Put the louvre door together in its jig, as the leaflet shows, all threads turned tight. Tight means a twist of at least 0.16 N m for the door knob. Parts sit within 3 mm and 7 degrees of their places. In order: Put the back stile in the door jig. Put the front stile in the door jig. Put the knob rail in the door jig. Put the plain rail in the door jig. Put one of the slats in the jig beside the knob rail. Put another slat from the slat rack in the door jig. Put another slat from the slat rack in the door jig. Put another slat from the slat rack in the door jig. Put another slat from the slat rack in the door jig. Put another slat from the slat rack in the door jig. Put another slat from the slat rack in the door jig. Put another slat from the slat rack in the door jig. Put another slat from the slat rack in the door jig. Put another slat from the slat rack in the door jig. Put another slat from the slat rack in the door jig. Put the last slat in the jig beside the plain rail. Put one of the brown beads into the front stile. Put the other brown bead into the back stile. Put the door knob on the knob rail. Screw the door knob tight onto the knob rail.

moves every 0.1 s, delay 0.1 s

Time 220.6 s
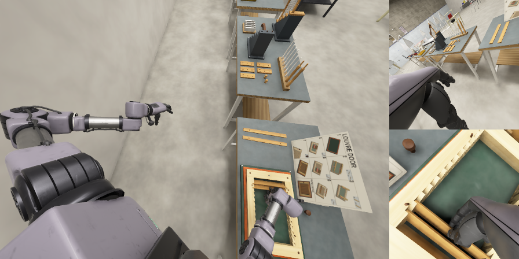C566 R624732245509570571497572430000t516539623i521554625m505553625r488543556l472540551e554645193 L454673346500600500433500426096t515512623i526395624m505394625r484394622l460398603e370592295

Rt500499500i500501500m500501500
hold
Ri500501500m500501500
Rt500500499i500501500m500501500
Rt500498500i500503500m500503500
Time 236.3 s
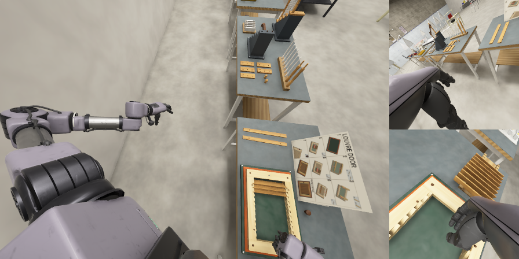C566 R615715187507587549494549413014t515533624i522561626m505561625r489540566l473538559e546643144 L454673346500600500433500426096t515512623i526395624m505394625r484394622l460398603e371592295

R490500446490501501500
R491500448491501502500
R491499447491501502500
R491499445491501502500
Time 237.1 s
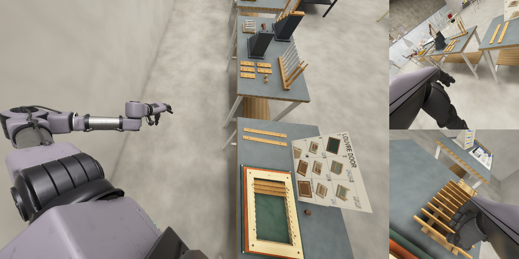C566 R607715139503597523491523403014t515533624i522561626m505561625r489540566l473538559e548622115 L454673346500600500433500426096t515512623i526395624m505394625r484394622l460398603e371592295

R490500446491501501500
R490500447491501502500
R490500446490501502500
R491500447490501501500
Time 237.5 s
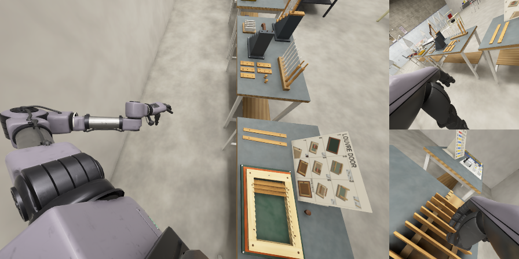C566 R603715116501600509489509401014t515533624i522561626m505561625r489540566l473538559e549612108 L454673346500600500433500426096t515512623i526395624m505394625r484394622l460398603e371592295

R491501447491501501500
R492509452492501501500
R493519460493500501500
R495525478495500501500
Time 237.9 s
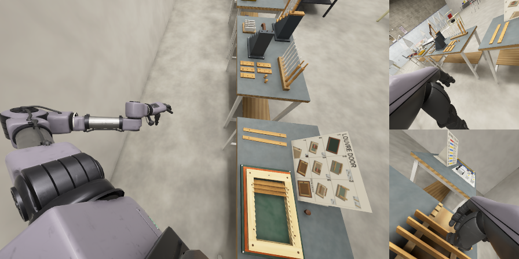C566 R599718093500600496487496401014t515533624i522561626m505561625r489540566l473538559e547610106 L454673346500600500433500426096t515512623i526395624m505394625r484394622l460398603e370592295

R498525492
R499516499
R499506501
hold
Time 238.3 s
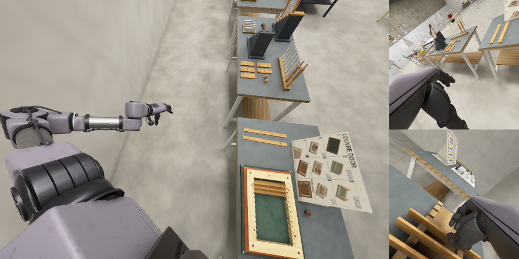C566 R598726089499600493488493401014t515533624i522561626m505561625r489540566l473538559e543622113 L454673346500600500433500426096t515512623i526395624m505394625r484394622l460398603e371592295

hold
hold
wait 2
R500501501
hold
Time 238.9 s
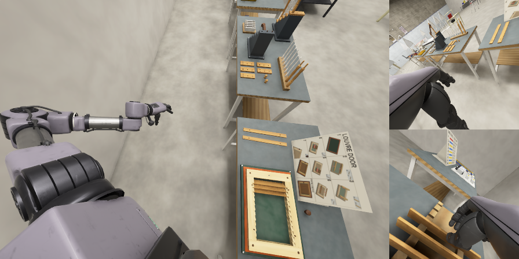C566 R598726089499600493487493401014t515533624i522561626m505561625r489540566l473538559e543622113 L454673346500600500433500426096t515512623i526395624m505394625r484394622l460398603e370592295

hold
hold
R500507500
R500514500
R500516501
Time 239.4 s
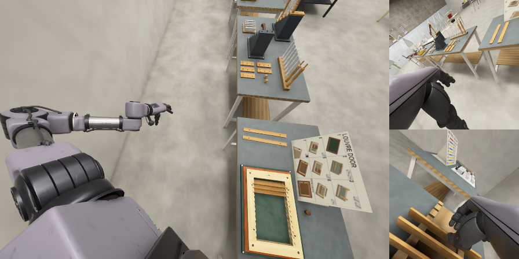C566 R598727089499600493488493401014t515533624i522561626m505561625r489540566l473538559e543624115 L454673346500600500433500426096t515512623i526395624m505394625r484394622l460398603e370592295

R501512500
R500506500500500500500
hold
R500500500
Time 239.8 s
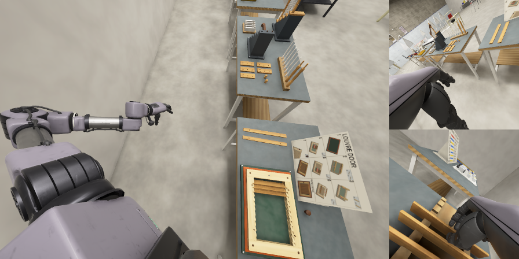C566 R598733089499600493487493401014t515533624i522561626m505561625r489540566l473538559e543629120 L454673346500600500433500426096t515512623i526395624m505394625r484394622l460398603e370592295

Rt500501500i500498500m500498500
Rt500505500i499494500m500495500
Rm500495500
Rt500504500i499494500m500494500
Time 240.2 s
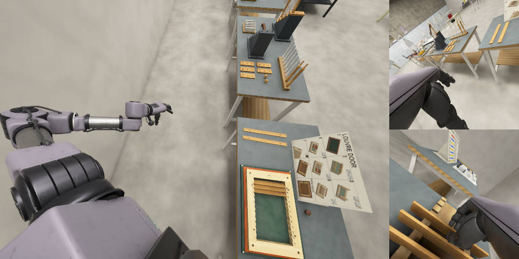C566 R598733089499600493488493401010t515534624i521559626m505559626r489540566l473538559e543629120 L454673346500600500433500426096t515512623i526395624m505394625r484394622l460398603e370592295

Rt500504500i499494500m500494500
Rt500500499i500497500m500497500
Rt501512496i500494497m500496497r500500499
Rt503523490i499489494m500491494r500500497l500500498
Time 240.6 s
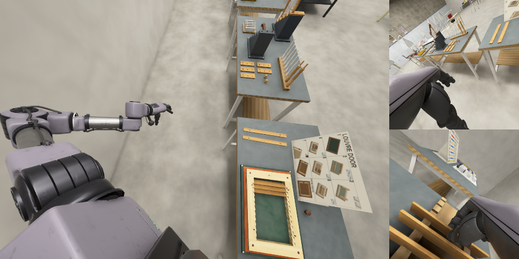C566 R598733089499600493488493401003t515536625i521554627m505554626r489540566l473538559e543629120 L454673346500600500433500426096t515512623i526395624m505394625r484394622l460398603e370592295

R500499500t504532485i499486492m500488492
R500488500t504529486i499485492r500500497l500500498
R501475500t504528487i499484493m500486493r500500497l500500498
R501465501501500500500m500486492l500500498
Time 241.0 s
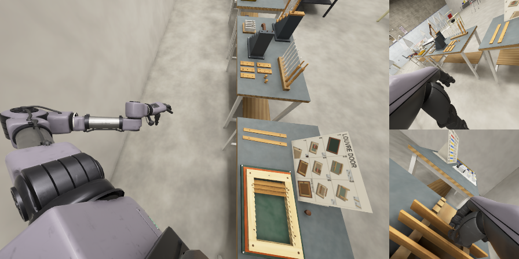C566 R598731089499600493488493401000t515540623i521554625m505554625r489540563l473538557e543627118 L454673347500600500433500426096t515512623i526395624m505394625r484394622l460398603e371592295

R502461508502500500500r500500497l500500498
R504471524505500500500
R507485540508500500500i499483492r500501497l500501498
R508495550510500500500
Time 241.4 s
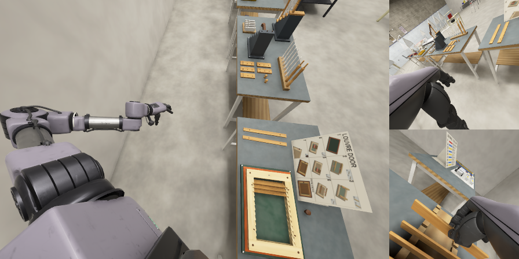C566 R599716094500600496488496401000t515540623i521554626m505554625r489540560l473538555e547610106 L454673346500600500433500426096t515512623i526395624m505394625r484394622l460398603e371592295

R509498551511500500500
R509500551511500499500r500501498l500501498
R510500551510500499500
R509501553511500499500
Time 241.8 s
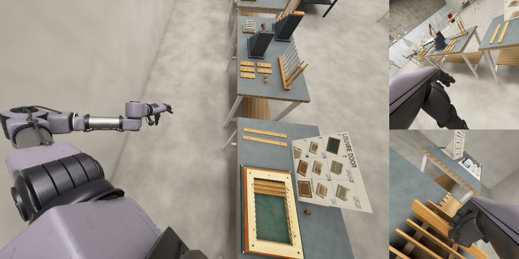C566 R603715116501599511488511401000t515540623i521554625m505554625r488541557l472539553e550610107 L454673346500600500433500426096t515512623i526395624m505394625r484394622l460398603e370592295

R509501552511500499500
R509500550510500499500
R509500551510500499500
R510500551511500499500
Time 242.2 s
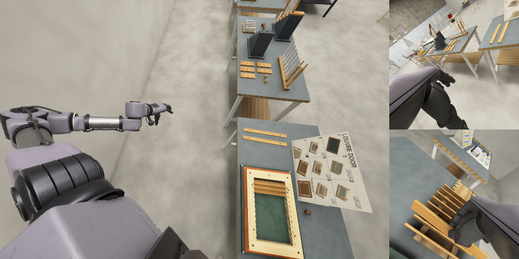C566 R607715139503596526488527404000t515540623i521554625m505554625r488542556l472540552e550618113 L454673346500600500433500426096t515512623i526395624m505394625r484394622l460398603e370592295

R510501551511500499500
R509501551510499499500
R508501551510499499500
R509501551511500499500
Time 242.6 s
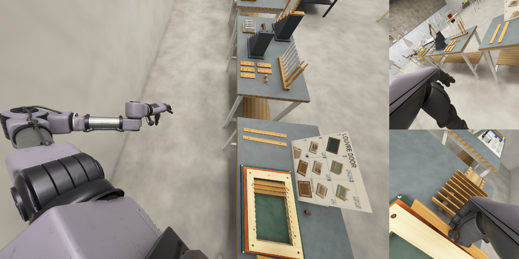C566 R611715162504591541489541410000t515540623i521554625m505554625r488542556l472540552e549628122 L454673346500600500433500426096t515512623i526395624m505394625r484394622l460398603e370592295

R510501551511500499500
R509500551510500499500
R509500552510500498500
R509501551510500498500
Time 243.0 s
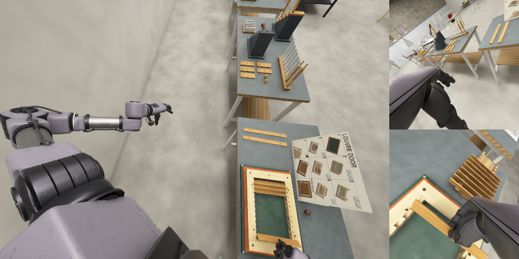C566 R615715185505584555490555417000t515540623i521554625m505554625r488542556l472540552e549638136 L454673346500600500433500426096t515512623i526395624m505394625r484394622l460398603e370592295

R509501551510500499500
R509502550510500499500
R508505546510500499500
R505511532507500499500
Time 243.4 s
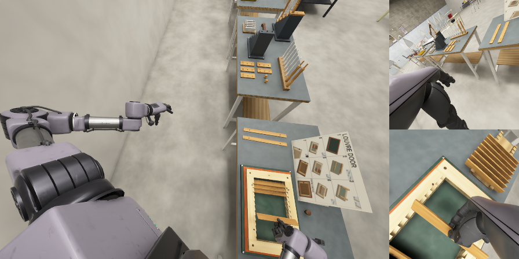C566 R619716208506574567491567426000t515540623i521554625m505554625r488542556l472540552e549645152 L454673346500600500433500426096t515512623i526395624m505394625r484394622l460398603e370592295

R503515518
R501511507501500500500
hold
Rt505527487i499482492r500501500l500501499
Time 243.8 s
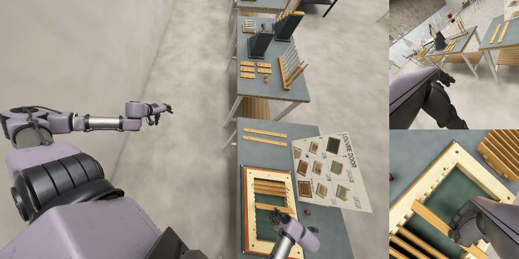C566 R620720218506570572492572431000t515540623i521554625m505554625r488542556l472540552e550647162 L454673347500600500433500426096t515512623i526395624m505394625r484394622l460398603e370592295

hold
R501501501
R502505506500498500500
R503509512499496500500
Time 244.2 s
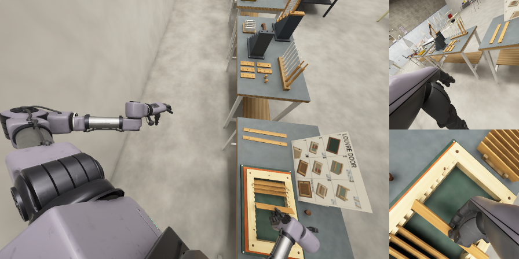C566 R620721218506570572491572431000t515540623i521554626m505554625r488543556l472541551e550647162 L454673346500600500433500426096t515512623i526395624m505394625r484394622l460398603e371592295

R502509512499497500500
R502507510
R501506506500499500500
R501505505
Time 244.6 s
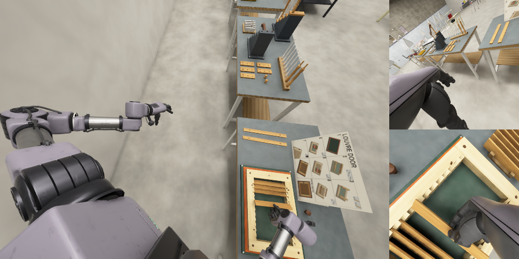C566 R621724223503570571494571430000t515540623i521554626m505554625r488543556l472541551e551648169 L454673346500600500433500426096t515512623i526395624m505394625r484394622l460398603e370592295

R502503503
R503501502
R502501502500502499500
R501502503500502498500
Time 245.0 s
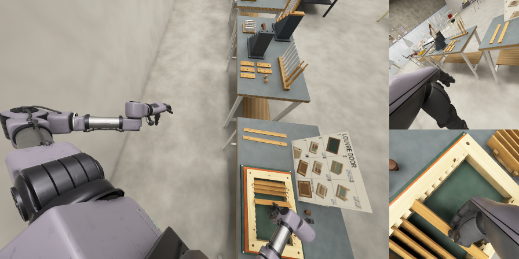C566 R622726224503570571495571430000t515540623i521554626m505554625r488543556l472541551e552648171 L454673346500600500433500426096t515512623i526395624m505394625r484394622l460398603e370592295

R500503503499502498500
R500502503499502498500
hold
R501500501
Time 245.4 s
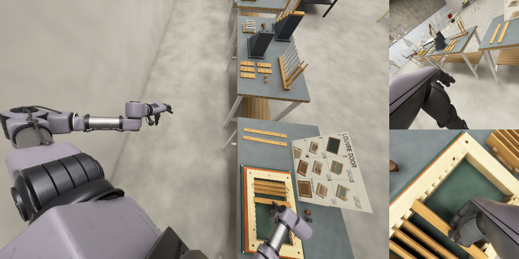C566 R622727226507570571494571430000t515540623i521554626m505554625r488543556l472541551e551648173 L454673346500600500433500426096t515512623i526395624m505394625r484394622l460398603e371592295

hold
hold
R500500500
R499501501
R500503504
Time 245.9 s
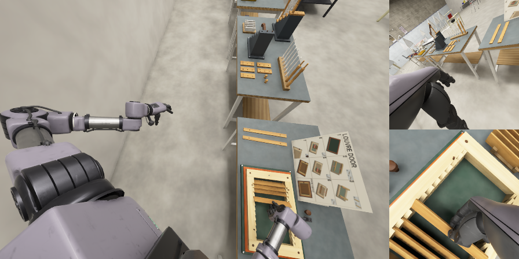C566 R622727226507570571494571430000t515540623i521554626m505554625r488543556l472541551e550648173 L454673346500600500433500426096t515512623i526395624m505394625r484394622l460398603e371592295

R500505507500500501500
R501506509
R501507509
R501507509
